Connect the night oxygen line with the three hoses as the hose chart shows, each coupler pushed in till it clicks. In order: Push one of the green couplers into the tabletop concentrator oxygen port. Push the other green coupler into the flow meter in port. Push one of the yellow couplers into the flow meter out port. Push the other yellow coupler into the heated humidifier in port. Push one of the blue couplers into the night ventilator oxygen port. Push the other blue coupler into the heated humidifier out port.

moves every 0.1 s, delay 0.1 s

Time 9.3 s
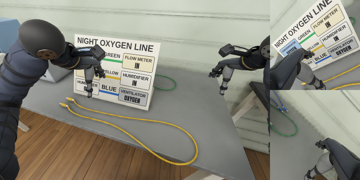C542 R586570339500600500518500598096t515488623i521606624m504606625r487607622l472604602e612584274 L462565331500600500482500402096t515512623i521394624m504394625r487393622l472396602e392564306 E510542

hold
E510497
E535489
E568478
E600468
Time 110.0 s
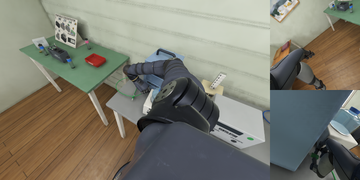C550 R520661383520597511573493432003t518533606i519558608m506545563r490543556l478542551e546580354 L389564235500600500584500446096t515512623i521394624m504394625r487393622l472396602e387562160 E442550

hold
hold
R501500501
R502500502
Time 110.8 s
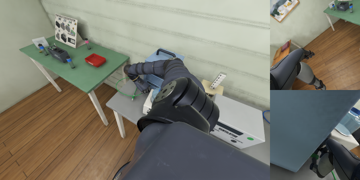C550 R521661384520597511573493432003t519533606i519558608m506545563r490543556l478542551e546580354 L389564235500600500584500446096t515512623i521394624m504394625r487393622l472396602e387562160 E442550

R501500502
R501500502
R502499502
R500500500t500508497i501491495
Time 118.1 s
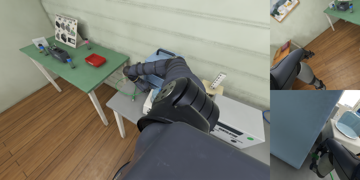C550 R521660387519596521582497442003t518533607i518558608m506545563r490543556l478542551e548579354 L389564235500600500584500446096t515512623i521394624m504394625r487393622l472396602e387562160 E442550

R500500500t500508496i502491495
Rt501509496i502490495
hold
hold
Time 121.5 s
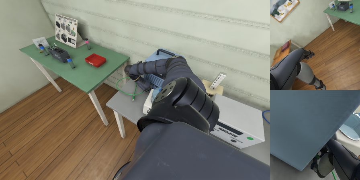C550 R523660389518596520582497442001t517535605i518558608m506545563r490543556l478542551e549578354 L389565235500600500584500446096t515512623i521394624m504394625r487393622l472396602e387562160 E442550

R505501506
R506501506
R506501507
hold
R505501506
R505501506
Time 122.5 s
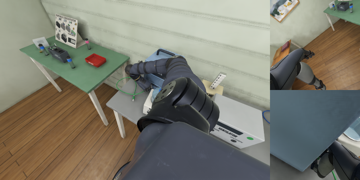C550 R524660390518596520582497442001t516535605i518558608m506545563r490543556l478542551e549578355 L389565235500600500584500446096t515512623i521394624m504394625r487393622l472396602e387562161 E442550

R507502508
R507501509
R508502509
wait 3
R507502508
R505502506
R504502505
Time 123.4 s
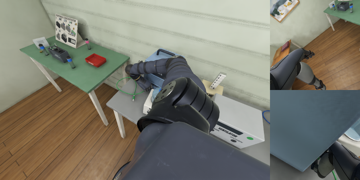C550 R524660390518596520581497442001t516535605i518558608m506545563r490543556l478542551e549578355 L389565235500600500584500446096t515512623i521394624m504394625r487393622l472396602e387562161 E442550

R503502504
R503502503
R502502503
R501502502
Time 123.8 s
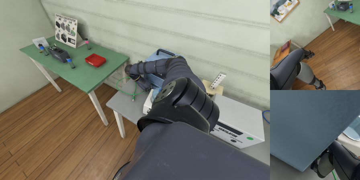C550 R524660390518596521581497442001t517535605i518558608m506545563r490543556l478542551e549578354 L389565235500600500584500446096t515512623i521394624m504394625r487393622l472396602e387562160 E442550

R500502500
R499502499
R499502498
hold
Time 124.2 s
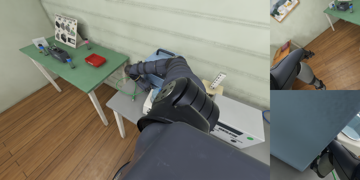C550 R523660389518596521581497442001t518535605i519558608m506545563r490543556l478542551e548578354 L389564235500600500584500446096t515512623i521394624m504394625r487393622l472396602e387562160 E442550

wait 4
R499501499t501512494i502488493
R500500499t500499500i500499500
Rt500498500i500501500
R499500499t500499500
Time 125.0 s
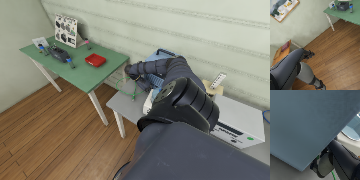C550 R523660389518596521582497442003t518534605i518559608m506545563r490543556l478542551e549578354 L389564235500600500584500446096t515512623i521394624m504394625r487393622l472396602e387562160 E442550

R498493497t500499499i500500499
R497485496t500498500i500502499
R495483495500501500500t499493501i499507499m500499505r500500503l500499501
R493485493500503500500t499496501i499506500m500499506r500500504l501498505
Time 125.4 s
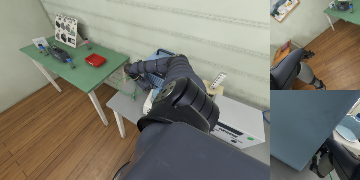C550 R522656387518596520582497442007t518532605i518561607m506545563r490543556l478542551e550576354 L389564235500600500584500446096t515512623i521394624m504394625r487393622l472396602e387562160 E442550

R490487492500503499500t500497501m500500506r500499503l501499504
R487489491500503499500i500501500m500500506r500498506l501499506
R483491489500503500500m500499505e492500502
R483493489500503500500m500499504r500500502l500499504
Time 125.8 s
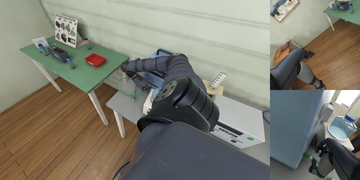C550 R517650384519596520579497439013t518527606i517566607m506544571r490541563l479540557e549575354 L389564235500600500584500446096t515512623i521394624m504394625r487393622l472396602e387562160 E442550

R490496493r500500502
R496499498500501500500
hold
Rr500499501
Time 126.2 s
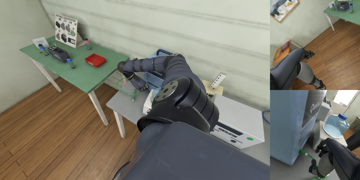C550 R513649381520596519577497437013t518527606i517566607m506543574r490541565l478539559e547576355 L389565235500600500584500446096t515512623i521394624m504394625r487393622l472396602e387563160 E442550

hold
R501496500e499493502 L500496500
R501489500e499486502 L500489500e499490501
R500481500e500481501 L500482500e500483501
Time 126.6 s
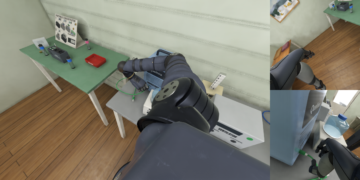C550 R514649382520596519577497437013t518527606i517566607m506543574r490540566l478539559e547576355 L389564235500600500584500446096t515512623i521394624m504394625r487393622l472396602e387563160 E442550

R500476499e500478500 L500476499e499478501
R501474499e501476500 L501473499e499475502
R501474500e501476500 L501474500e499475502
R500476500e500477500 L500477500e500477501
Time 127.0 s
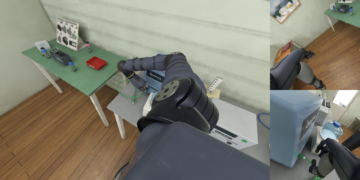C550 R513647381520596519577497437013t518527606i517566607m506543574r490540566l478539559e547576356 L389563235500600500584500446096t515512623i521394624m504394625r487393622l472396602e386563161 E442550

R500478500e499478500 L499478500e500478499
R500479500e499478500 L500478500e500478499
R500478500e499478500 L500478500e500478499
R500480500e499479500 L500480500e501479499
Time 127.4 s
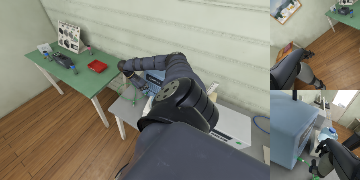C550 R514647381520596519577497437013t518527606i517566607m506543574r490540566l478539559e547576355 L389563235500600500584500446096t515512623i521394624m504394625r487393622l472396602e386563161 E442550

R500485500e498481500 L500485499e502482496
R500492500 L500492499
L500498500
hold
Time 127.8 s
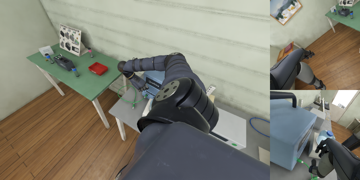C550 R513649382520596519577497437013t518527606i517566607m506543574r490540566l478539559e546575356 L389564235500600500584500446096t515512623i521394624m504394625r487393622l472396602e387562160 E442550

R500499500
hold
hold
R497501497500503500500
R493504492500507500500
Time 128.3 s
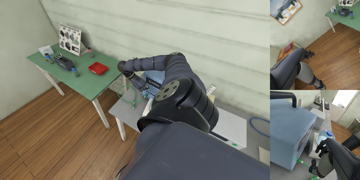C550 R513649381520596519577497437013t518527606i517566607m506543574r490540566l478539559e547575355 L389564235500600500584500446096t515512623i521394624m504394625r487393622l472396602e386562160 E442550

R488507487500512501500e491503501
R484510483500516501500
R482511482500517502500
R483512481500518502500
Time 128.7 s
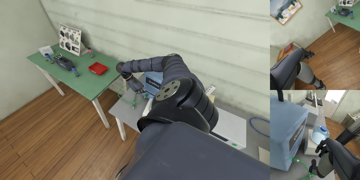C550 R509652376522596516565498424013t518527606i517566607m506543574r490540566l478539559e543577356 L389564235500600500584500446096t515512623i521394624m504394625r487393622l472396602e387562160 E442550

R484510483500519501500
R486510485500518501500
R488510487500518502500
R489509489501518502500
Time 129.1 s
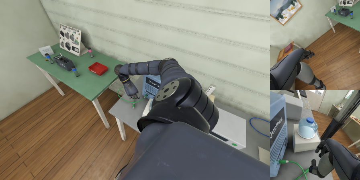C550 R502657369524597510543499409013t518527606i517566607m506543574r490540566l478539559e540582354 L389564235500600500584500446096t515512623i521394624m504394625r487393622l472396602e387562160 E442550

R491507492501518502500
R492506493500518502500
R493506494500519501500
R495506494500518501500
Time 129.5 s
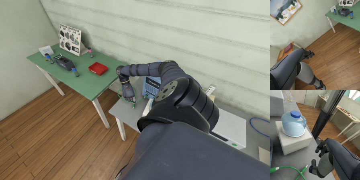C550 R497660364523597504516500401013t518527606i517566607m506543574r490540566l478539559e541584353 L389564235500600500584500446096t515512623i521394624m504394625r487393622l472396602e387562160 E442550

R495506495500518502500e507497500
R496505495500518501500
R496504495500518501500
R495505495500518502500
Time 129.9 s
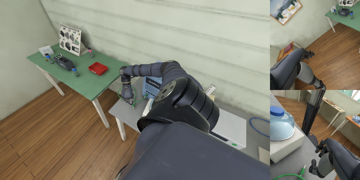C550 R495663362523597498488500401013t518527606i517566607m506543574r490540566l478539559e544584353 L389564235500600500584500446096t515512623i521394624m504394625r487393622l472396602e387562160 E442550

R496505496501518502500
R497504497501519501500
R497504497500519501500
R498505498500518501500i500501500
